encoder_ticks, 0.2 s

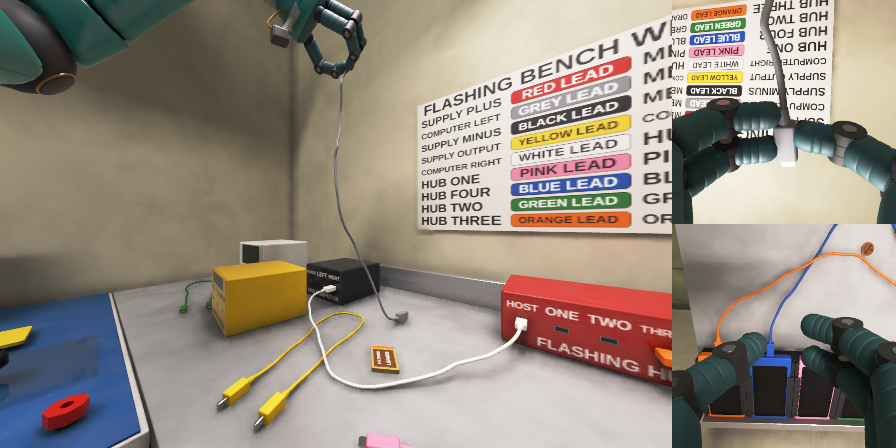R joints 97 124 -55 118 118 -99 -51, 333 -440 231, 0 0 -100, 26 96 0, 22, tips 0 -20 146, 12 19 147, -12 19 146. L joints 115 78 -38 100 -86 72 110, 571 158 471, 69 -53 -48, 61 79 0, 7, tips 0 14 129, 12 -10 130, -12 -11 130. Torso joints 405. Base. Head 22 0. Camera 182 34 186, 93 37 0, 37 -93 0
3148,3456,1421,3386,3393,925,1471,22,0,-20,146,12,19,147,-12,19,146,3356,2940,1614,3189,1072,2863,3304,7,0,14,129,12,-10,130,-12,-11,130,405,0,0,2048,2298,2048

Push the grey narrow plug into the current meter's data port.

3148,3456,1422,3386,3393,925,1472,22,0,-20,146,12,19,147,-12,20,147,3327,2983,1621,3222,1102,2881,3304,0,0,8,126,12,-6,128,-12,-7,128,405,0,0,2048,2296,2048
